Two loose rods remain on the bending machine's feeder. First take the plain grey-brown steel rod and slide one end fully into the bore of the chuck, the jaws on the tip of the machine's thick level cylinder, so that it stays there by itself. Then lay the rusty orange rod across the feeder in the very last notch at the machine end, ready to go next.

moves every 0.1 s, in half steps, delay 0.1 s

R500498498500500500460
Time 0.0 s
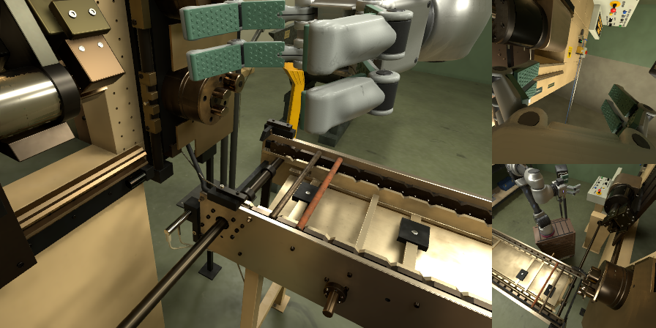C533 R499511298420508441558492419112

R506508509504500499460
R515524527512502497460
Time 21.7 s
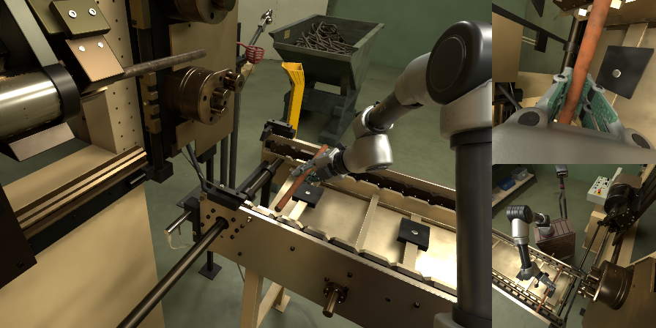C533 R551635448445565552556575466017

R421490539502500500500
R443490528
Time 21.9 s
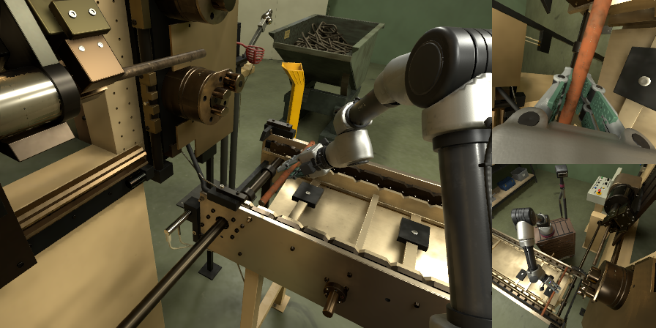C533 R541635454445565552556575466017

R470490513
hold
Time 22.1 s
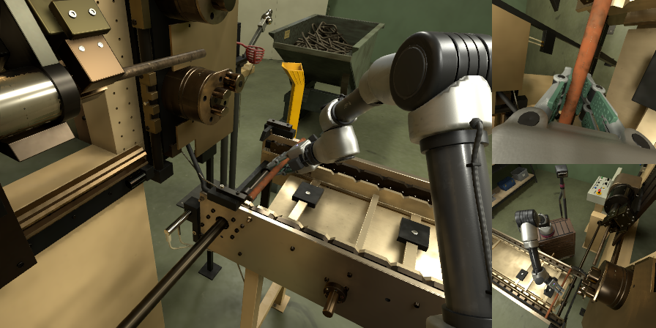C533 R533635458445565552557575466017

R501492498502500500500
hold
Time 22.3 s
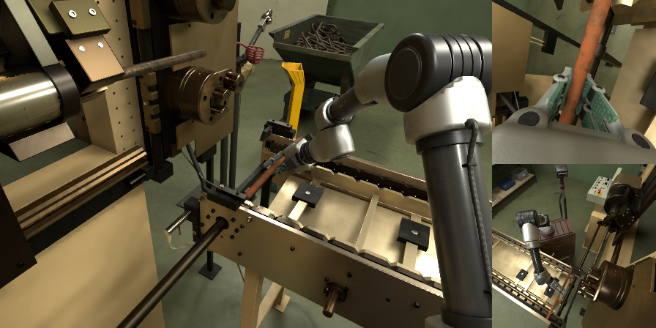C533 R533634458445565552557575466017

hold
hold
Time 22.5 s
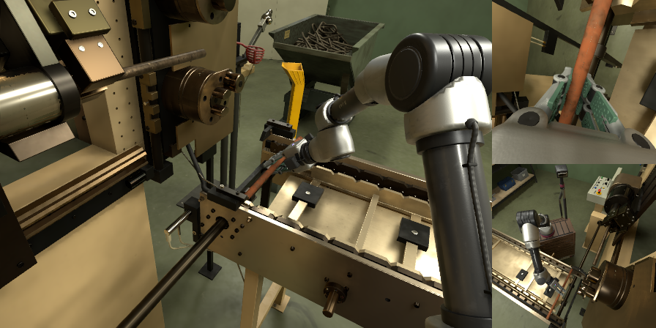C533 R533635458445565553557575467017

R501492498
R493494504
R476496512
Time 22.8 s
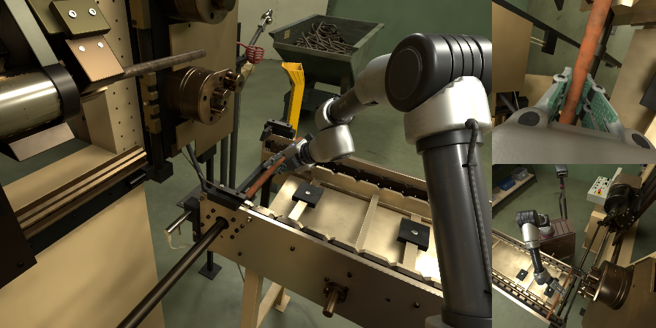C533 R533635458445565553557575467017

R459500520
R449500526
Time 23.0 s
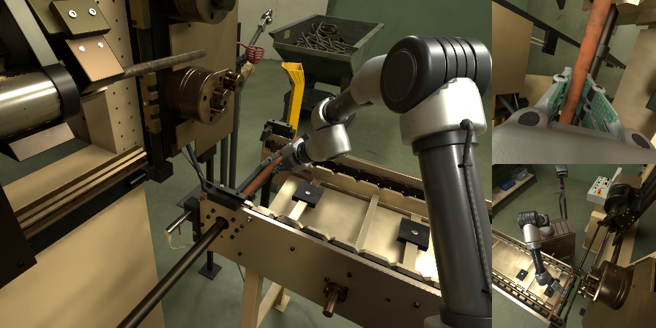C533 R528635461445565553557575467017

R449500526
R454502523
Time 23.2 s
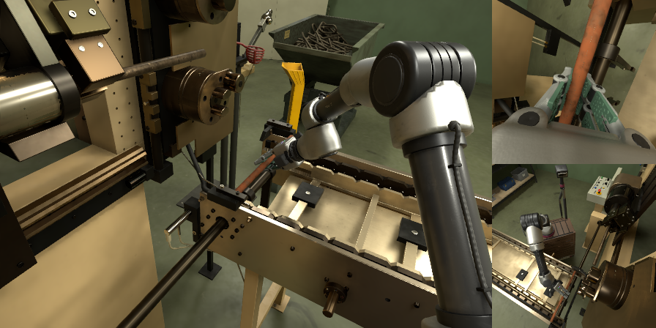C533 R523636464445565552557575466017

R467504518
R478508509
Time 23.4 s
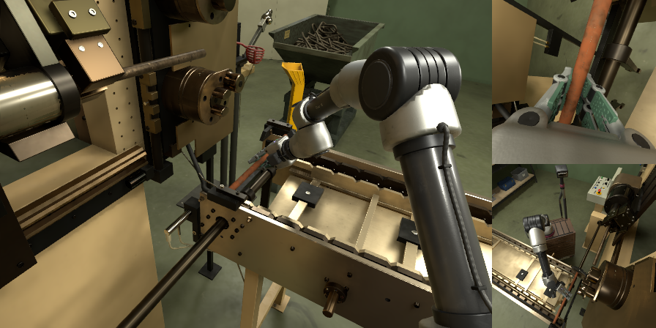C533 R519638467445565552557575467017

R490508502
R496510499
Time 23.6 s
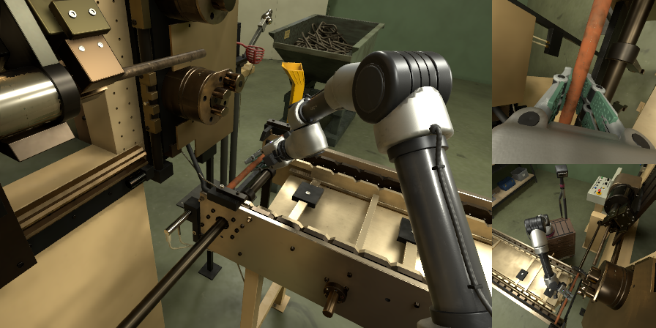C533 R517640467445565553557575467017

R500512498
R500512498
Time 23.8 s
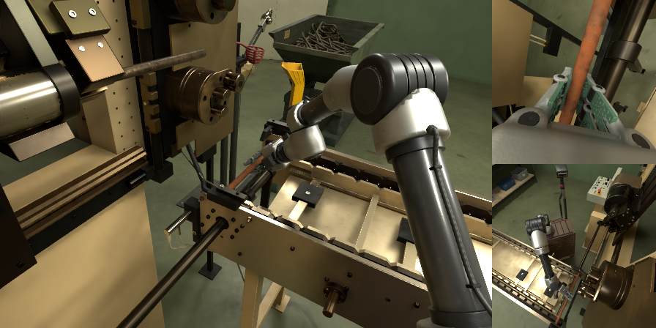C533 R517641468445565553557575467017

R500508498
hold
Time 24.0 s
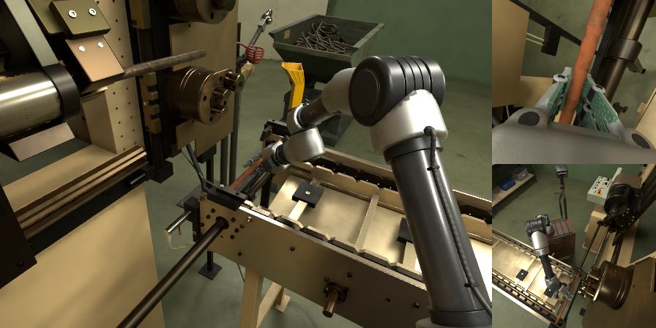C533 R517643468445565552557575467017

hold
hold
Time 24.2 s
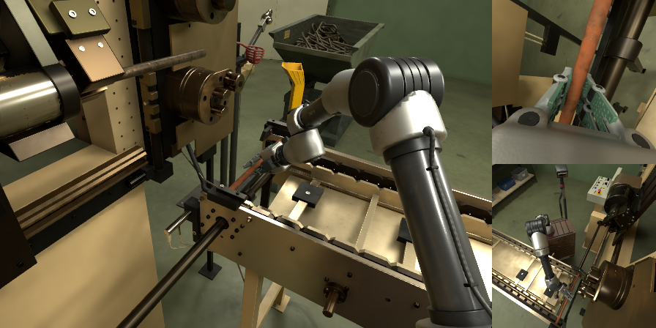C533 R517643468445565553557575467017

R500498498500500500519
hold
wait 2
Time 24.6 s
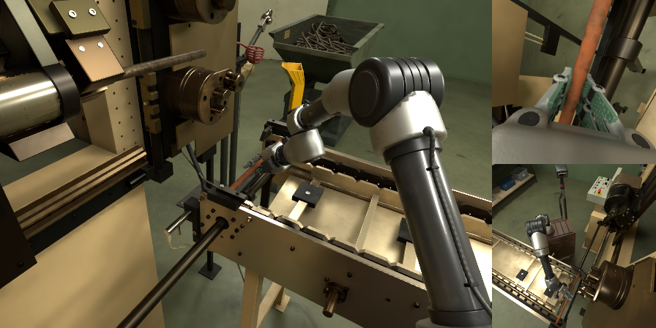C533 R517643468445565553557575467020

hold
hold
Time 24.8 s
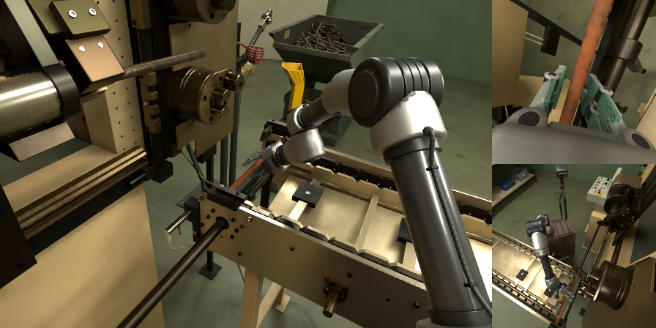C533 R517643468445565553557575467037

R503496495
R514484489
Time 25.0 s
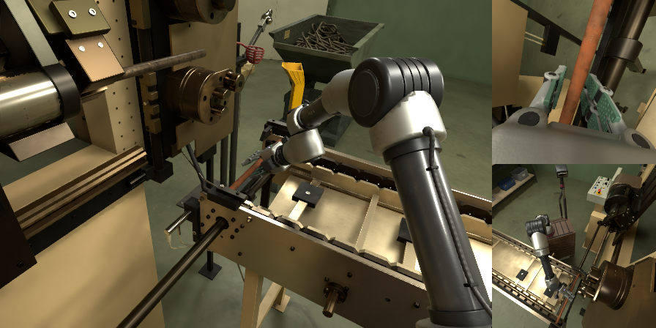C533 R517643468445565553557575467037

R527468483
R538458479
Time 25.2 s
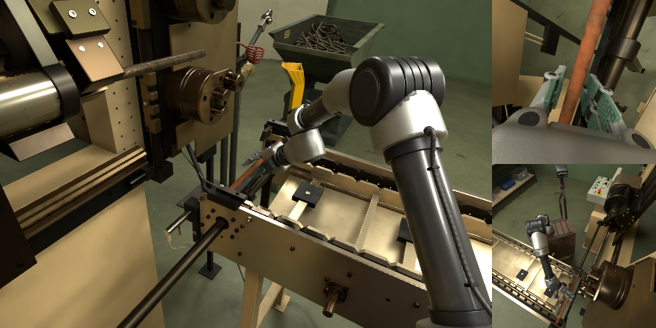C533 R519642467445565553557575467037

R542454476500500500540
R541450474500500500540
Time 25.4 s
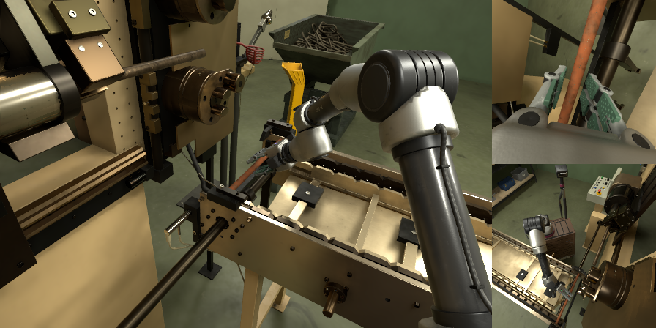C533 R523637464445565553557575467037

R543444474500500500540
R549432470500500500540
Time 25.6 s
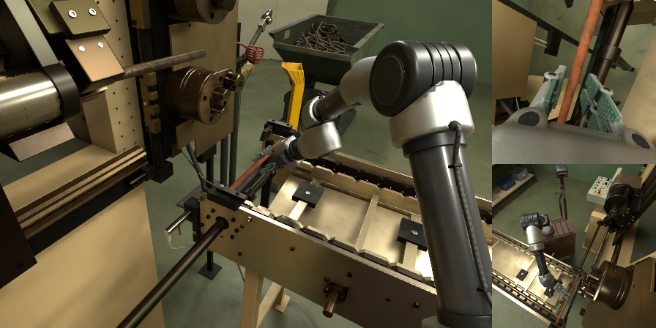C533 R526634463445564553557576467037

R550424470500500500540
R543432474500500500540
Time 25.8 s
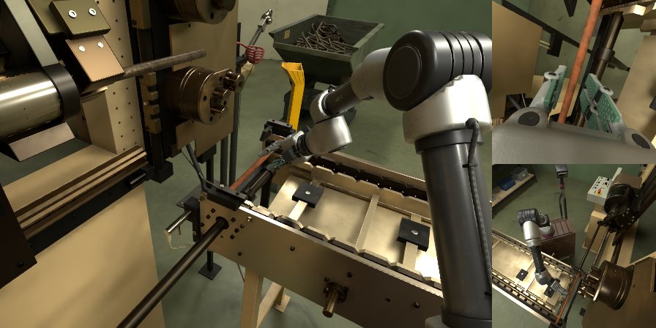C533 R533625459445564553556576467049

R530450481500500500540
R516474490500500498535
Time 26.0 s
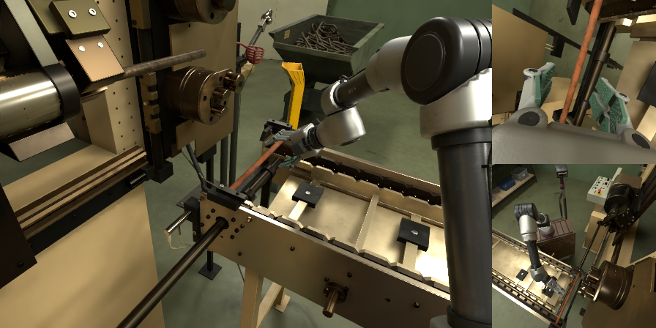C533 R537619456445564553556576467077

R505488495
hold
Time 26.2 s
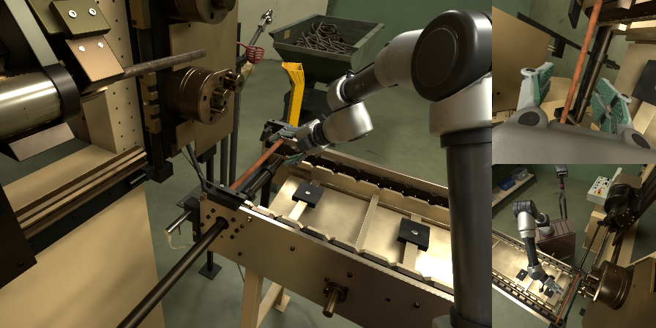C533 R538617456445565553557575467077

hold
hold
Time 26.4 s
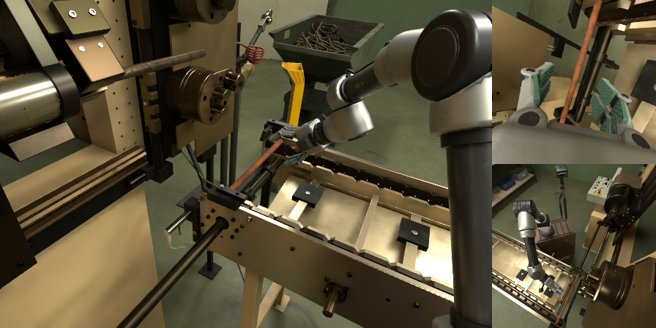C533 R538617456445565553557575467084

hold
hold
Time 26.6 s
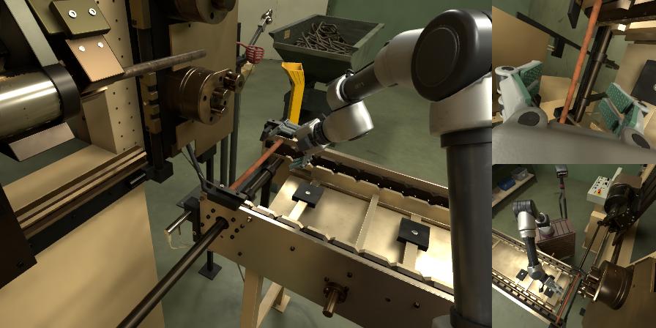C533 R538617456445565553557575467112

hold
hold
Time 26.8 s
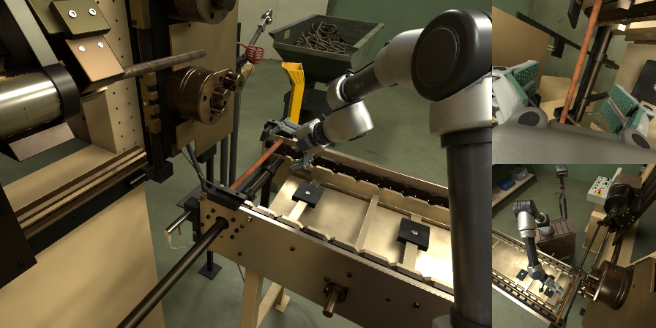C533 R538617456445565553557575467112

hold
hold
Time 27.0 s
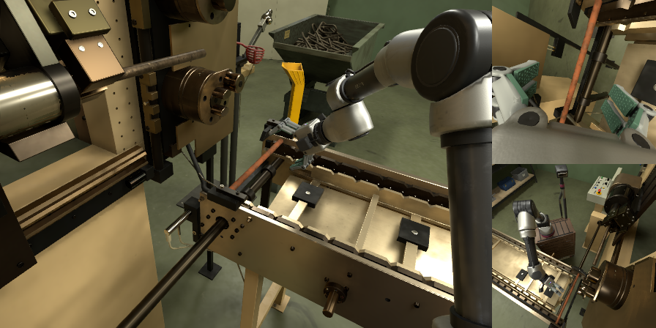C533 R538617456445565553557575467112

hold
hold
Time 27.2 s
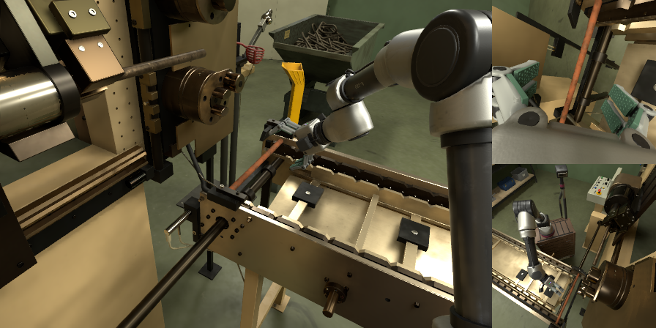C533 R538617456445565553557575467112

hold
hold
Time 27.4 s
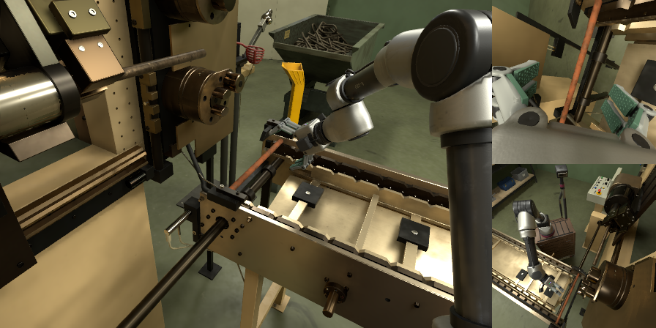C533 R538617456445565553557575467112

done
